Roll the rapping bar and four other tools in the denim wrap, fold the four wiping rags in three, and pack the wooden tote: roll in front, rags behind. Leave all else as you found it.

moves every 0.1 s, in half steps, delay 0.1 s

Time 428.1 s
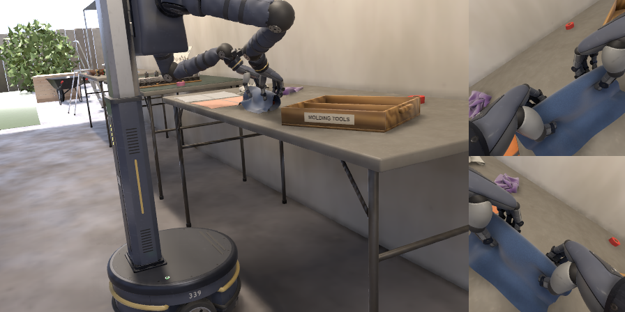C515 R528562705489598517584500555021t516531624i521569625m504566625r488571621l472565609e533489609 L516562734505598480402500478031t516475624i521428625m504429625r487432621l472431609e422534781

R500488500t501512496r500499500 L500492500
R498492500 L500494500
Rt501511497r500499500
hold
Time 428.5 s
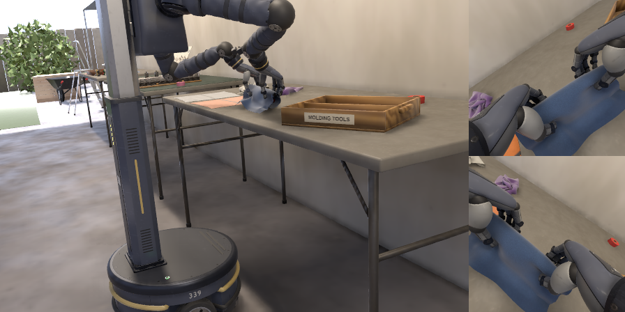C515 R528560705489598517584500554020t516532623i521569625m504566625r488570621l472565609e533488609 L516560734505598480402500478031t516475624i521428625m504430625r487432621l472432609e423533781

Rr500499500
hold
L498498500
Rr500499500
R500496500502500498500l500499500 L500496500502500500500
R502494502504500496500 L502494502502500498500
R504490502503500492500r500499500 L504490502504500494500
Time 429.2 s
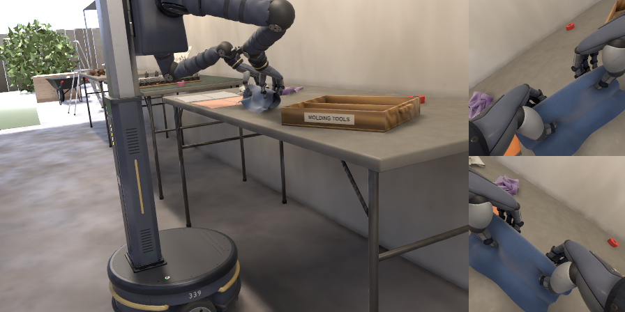C515 R528560705489598518584499555020t516532624i521569625m504566625r488568621l472564609e533489609 L516560735505598480402501478031t516475624i521428625m504430625r487432621l472432609e423533781

R508486503505500490500 L504486504505500490500
R510484505505500488500e502496500 L506484504505500488500
R510484505505500488500 L508484503505500488500
R510484503507500485500i499492498r500499500 L508484503505500488500
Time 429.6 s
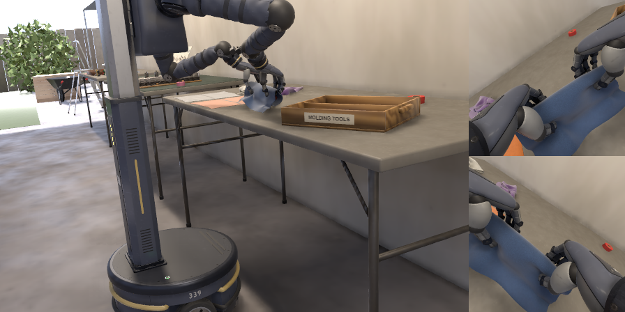C515 R530557706497598521583491554020t516532624i521569625m504566625r488567621l472564609e533489608 L518557735513598483403509478031t516475624i521428625m504430625r487432621l472432609e422533781

R508484503507500485500 L508484501505500488500
R506484502507500485500 L506486502507500485500
R506486502507500483500 L506488502507500483500
R504488504509500481500t501511497 L504490502507500483500
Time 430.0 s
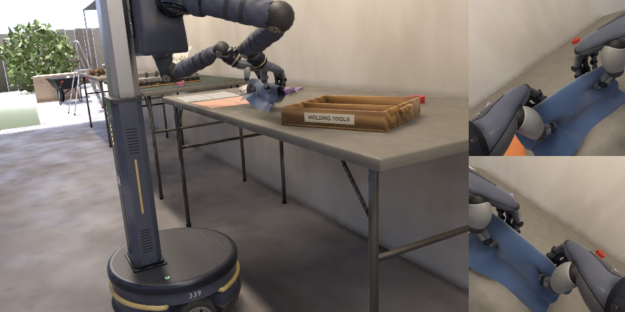C515 R532554707507597525582480554020t516532624i520569625m504566625r488566621l472564609e532490607 L520554736523597488404520478031t516474624i521428625m504430625r487432621l472432609e421534781

R504490504509500481500 L504490502509500483500
R504490504509500481500r500499500 L504492502509500481500
R504490504509500481500 L506492502507500481500
R504490502509500481500e498508502 L506492502507500483500e486502499
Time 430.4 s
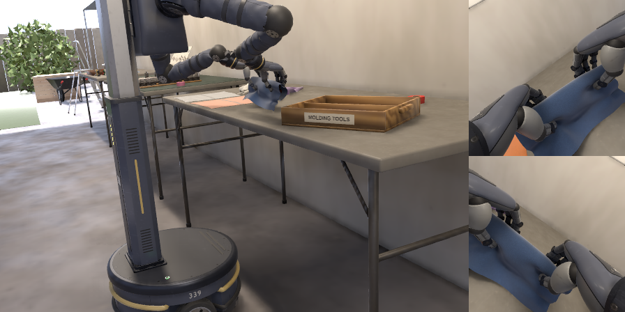C515 R534552708520593531578466552020t515532624i520569625m504566625r488566621l472564609e531493607 L522553737536593494408534480031t516474624i520428625m504430625r487432621l472432609e417535780

R504492502507500483500e498506502 L504492502507500485500
R502494502505500488500 L502494502505500488500
R502496500503500492500 L502496500503500492500i500508499
R500496500
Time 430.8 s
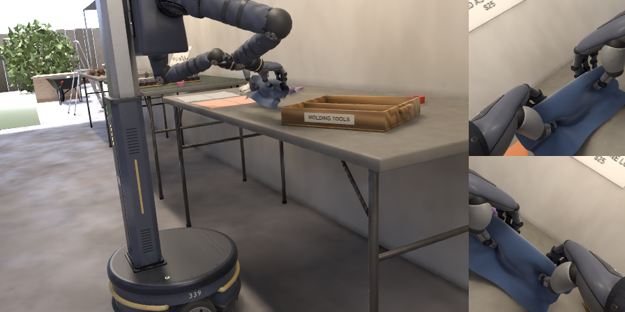C515 R535551709529589535574456550020t515532624i520569625m504566625r488566621l472564609e530495607 L523551738545589497412544481030t516474624i521428625m504430625r487433621l472432609e414536779

hold
Lm500503500
hold
Lt500486497
Li500509499m501503499
R498496500 Ll500501500
Lm500504499
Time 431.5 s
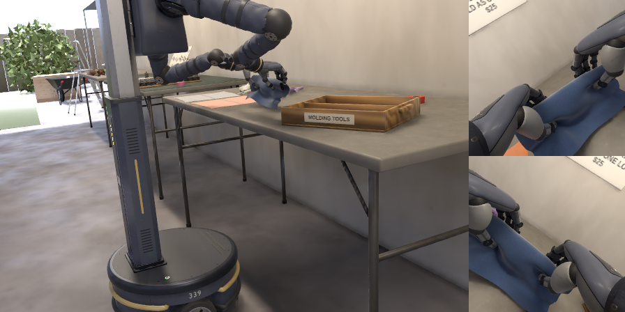C515 R535551709530589535574455550020t515532624i520569625m504566625r488566621l472564609e530495607 L523551738546589498413545481030t515475624i521428625m504430625r487433621l472432609e413536779

Lt501485496i500509498m500504499
Ll500501500
hold
Li500509498
R500498500502500498500 L500498500
R500498500502500496500 L500498500502502498500
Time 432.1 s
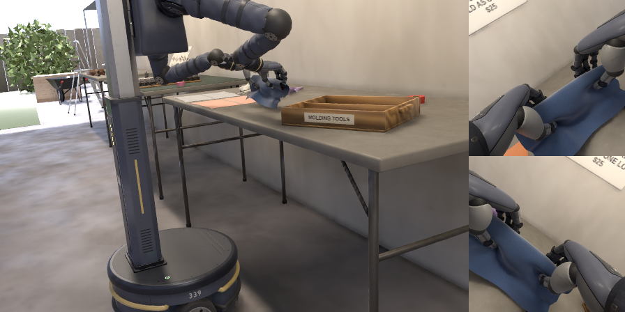C515 R535551709530589535574455550020t515532624i520569625m504566625r488566621l472564609e530495607 L523551738546589498413545481030t516475624i521429625m504431625r487433621l472434609e413536779

R502498502503500492500 L504498502504502494500
R506498504505500488500i500492498m500497499 L506498504505500490500
R508498505507500485500 L508496503505500486500
R510498505507500483500 L508496503507500483500
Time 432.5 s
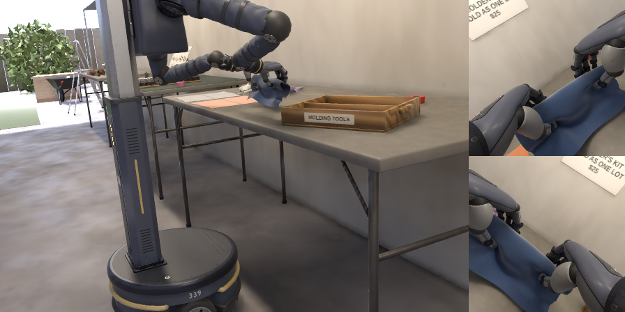C515 R537551709536586537571449549019t515533624i520568625m504566625r488566621l472564609e530497607 L525551738551586500415550483029t516475624i521429625m504431625r487433621l472434609e412536778

R510498503507500483500 L510496503507500483500
R510498503509500483500 L510498505507500483500
R512498503509500483500 L512498505509502483500
R510500503507500481500e499508508 L512498505509502483500
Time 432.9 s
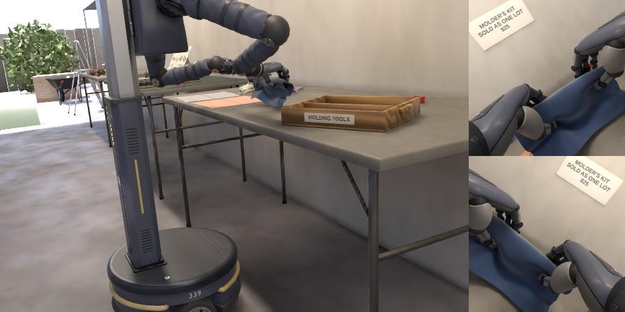C515 R539550711546578542564438545019t516533624i520568625m504565625r488566621l472564609e528500607 L527550740561579504422561486029t516475624i521429625m504431625r487433621l472434609e409538775

R510498503507500481500 L510498505507500483500
R510496505507500483500 L508498503505500484500
R508498503507500487500 L506500502505500488500
R506498502505500492500 L504500502505500492500e497506490
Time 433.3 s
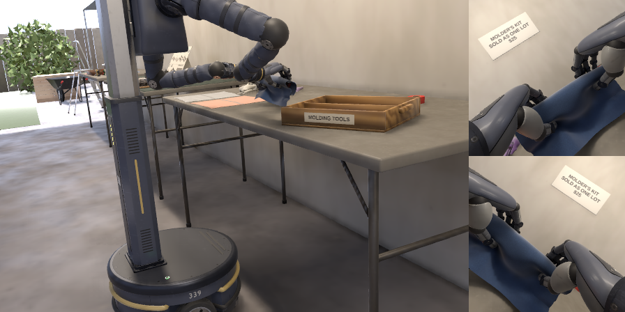C515 R542550712555570545556429542019t516533624i520568625m504565625r488566621l472564609e528502609 L530550741570571507430571489029t516475624i521429625m504431625r487433621l472434609e407540770

R502498500502500494500 L502500500
hold
hold
hold
hold
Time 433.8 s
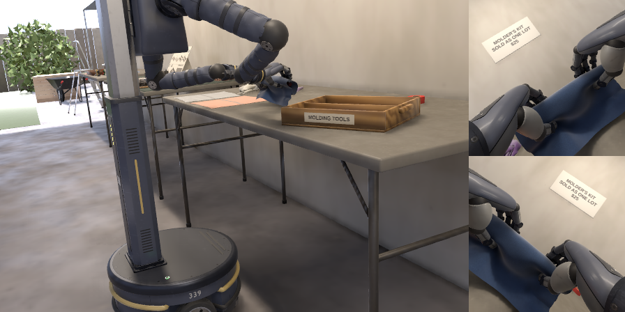C515 R543550712557568546554427542019t516533624i520568625m504565625r488566621l472564609e527503609 L531550741572569509432573491029t516475624i521429625m504431625r487433621l472434609e406541769

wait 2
R498500500 L498500500
R496504500 L498504500500500498500
R496508498 L496508498
R494510496 L494510496
R492512497 L492512495
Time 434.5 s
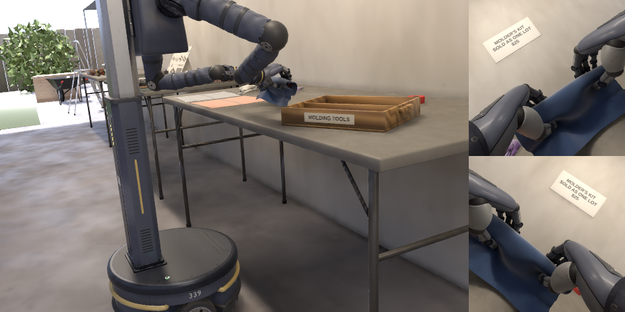C515 R543551712557568546554427542019t516533624i520568625m504565625r488566621l472564609e527504609 L531551741573568509433573490029t516475624i521429625m504431625r487433621l472434609e405542768

R490512497 L490514495
R486512495 L488512495
R484510495 L488510495
R486508495 L486508495
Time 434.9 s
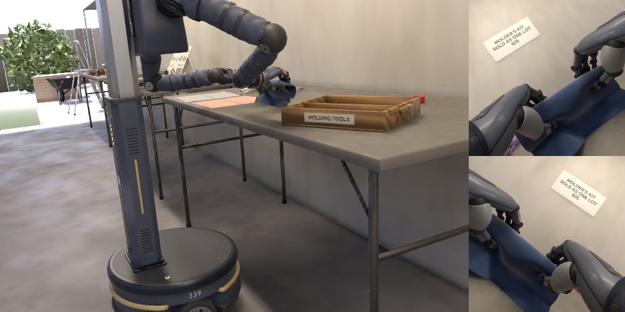C515 R541554711557568546554427541019t516533624i520568625m504565625r488566621l472564609e526506609 L529554740573568509433573490029t516475624i521429625m504431625r487433621l472434609e403542765

R485506493 L485508493
R485506493 L485508493
R485506493e498502502 L483506493
R483506493 L483506493
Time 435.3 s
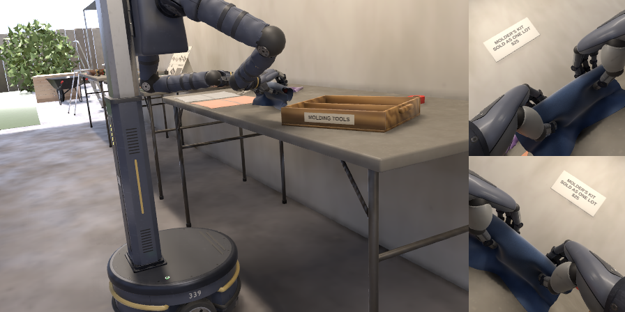C515 R538556710557568546554427542019t516533624i520568625m504565625r488566621l472564609e525507609 L526556739573568508433573490029t516475624i521429625m504431625r487433621l472434609e400543764

R483506493 L483506493
R483506493 L483506493e488500499
R483504493 L483506493e488498501
R483504493 L485504493
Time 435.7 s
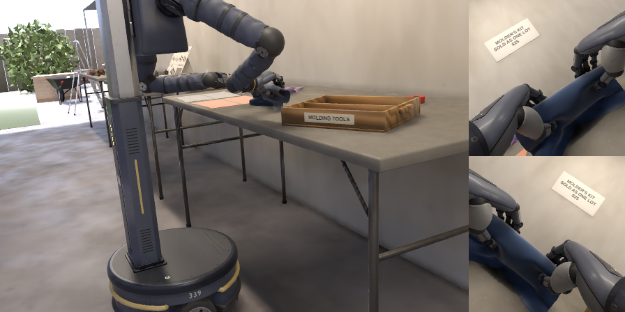C515 R534557708557568546554427541019t516533624i520568625m504565625r488566621l472564609e524508609 L523557737573568509433573490029t516475624i521429625m504431625r487433621l472434609e396543762

R483504493 L483504493
R483504493 L483506493
R483504493 L483506493
R483504493500500502500 L485504493500500502500
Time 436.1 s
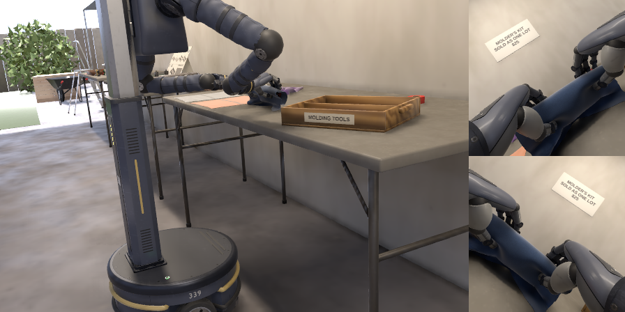C515 R531558707557568546554427542019t516533624i520568625m504565625r488566621l472564609e523510608 L519559736573568509433573490029t516475624i521429625m504431625r487433621l472434609e393542761

R484504495 L483504493
R483504493 L483504493
R483504493500498502500 L483504493498500502500
R483504493e500500500 L483504493
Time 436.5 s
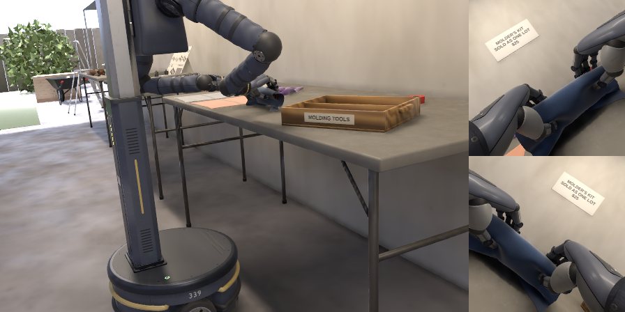C515 R528560706556569546555427542019t516533624i520568625m504565625r488566621l472564609e522511608 L516560735572568509432573490029t516475624i521429625m504431625r487433621l472434609e390542760

R483504493 L483504493500500502500
R485504493498500500500 L485504493500500502500
R486502495498500502500 L485504493
R488500495 L490502495500500502500
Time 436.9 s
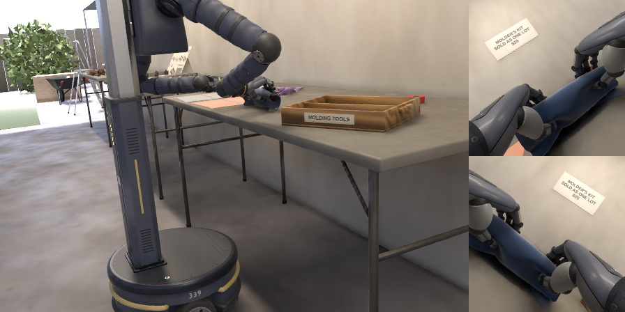C515 R525561704555570546555428542019t516533624i520568625m504565624r488566621l472564609e521512607 L513561733571570508431572490029t516475624i521429625m504431625r487433621l472434609e387542759

R492500497 L492500497
hold
hold
hold
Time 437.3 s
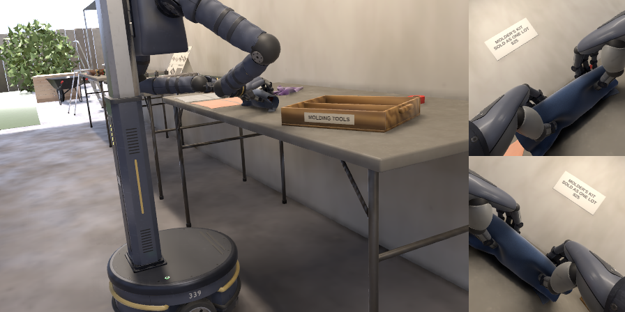C515 R523561704555570546556429543019t516533624i520568625m504565624r488566621l472564609e521513607 L511561732571570508431571490029t516475624i521429625m504431625r487433621l472434609e386541758

R498498498500500500500 L498500498
R494500498 L496500498500502502500
R492502497 L492502497
R488502497500500502500 L488504497498500502500
R488502495 L486504495
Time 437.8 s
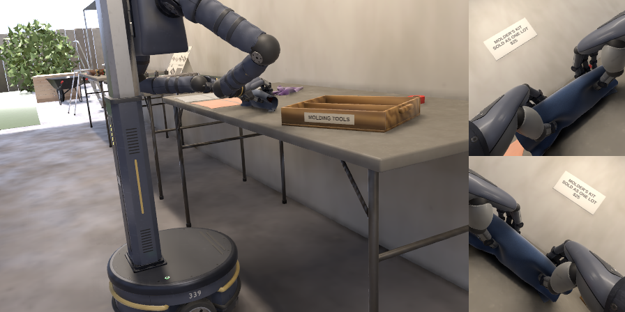C515 R522562703554570545556429543019t516533624i520568625m504565624r488566621l472564609e520513607 L510562732570571507430571490029t516475624i521429625m504431625r487433621l472434609e386541759

R485502493498500502500 L485502493498500504500
R485502493498500502500 L485504493e495496508
R486504495 L486504495500500504500
R488504497498500504500 L488504495498500506500
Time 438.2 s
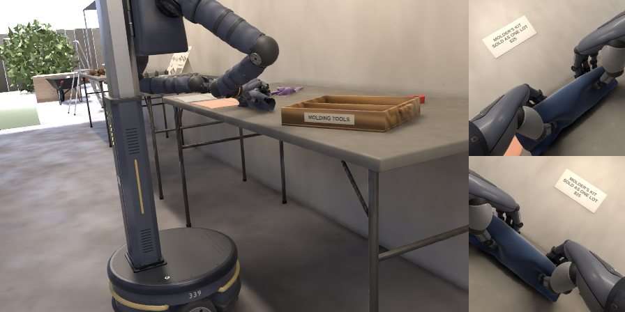C515 R519563702553572545558431543019t516533624i520568625m504565624r488566621l472564609e519514606 L507563731569572507429569489029t516475624i521429625m504431625r487433621l472434609e383540759

R490502497497500508500 L490504495497500508500
R494502496495500512500e506490500 L494504496495500512500
R496504498495498514500 L496504498495500514500
R498506498493498515500 L500504500493500517500
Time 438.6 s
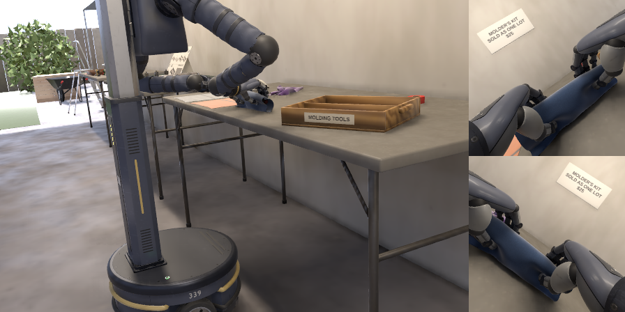C515 R517563701548577543562436545019t515533624i520568625m504566625r488566621l472564609e519514606 L505564730564577505424564486029t516475624i521429625m504432625r487433621l472434609e383540761

R500506498493500517500t501511497 L500504500493502517500
R500508500493500519500t501509497 L502504500493502519500
R502508502491500519500t500503499i500494499m500497500 L504504500493500519500
R504508502491500517500t500502499i500495499 L506506502493500519500
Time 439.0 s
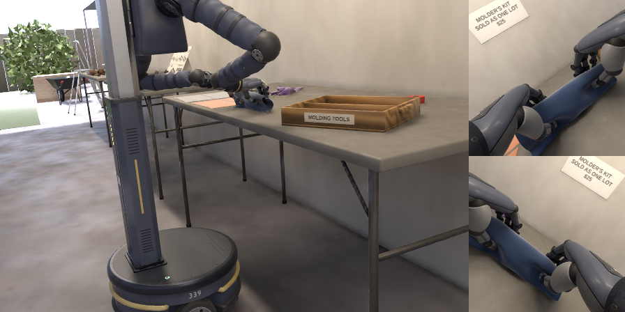C515 R517564701539583539569445548019t516535623i520569625m504568625r488566621l472564609e521511605 L505565730554584500417554484029t517474624i521428625m504431625r487433621l472434609e388539766

R504508502491500519500 L506506502493502519500
R504510502493500519500t500502500 L506504502495502518500
R504508502493498519500e512482503 L506504502495500516500
R506506502491498517500 L506504502493500517500
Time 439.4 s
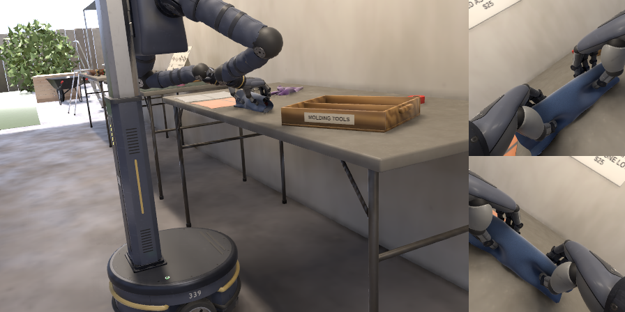C515 R518565702528590535575457550020t515534623i520570625m504568625r488566621l472564609e522508605 L506565730543590496411542482029t517473624i521428625m504430625r487433621l472434609e394539770

R506504504491500517500 L506504502493500517500
R506502504493500517500 L506504504493500517500
R506504504493500517500 L506502502493500517500
R508504503493500517500 L508502503493500517500
